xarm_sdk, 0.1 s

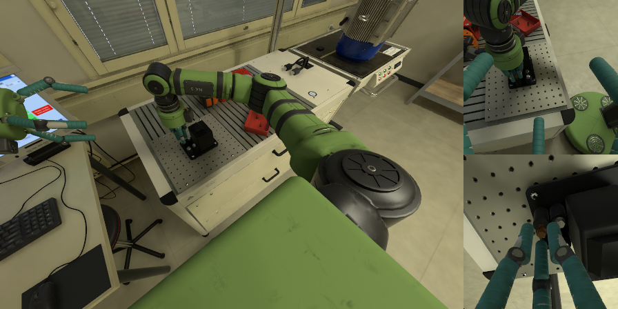R 525 -121 71, 0 0 -100, 32 -95 0, 18. L 465 43 305, -17 -89 -43, -92 -2 39, 102. Camera 107 -43 521, 45 -34 -83, -60 -80 0
right.set_servo_cartesian([525.2, -121.4, 70.8, -179.9, -0.3, 18.4])
right.set_gripper_position(150)
left.set_servo_cartesian([465.4, 43.2, 304.6, 137.5, -54.4, -52.2])
left.set_gripper_position(850)

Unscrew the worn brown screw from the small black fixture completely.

right.set_servo_cartesian([525.0, -121.3, 70.6, -180.2, 0.1, -14.1])
left.set_servo_cartesian([465.4, 43.2, 304.7, 137.5, -54.4, -52.2])
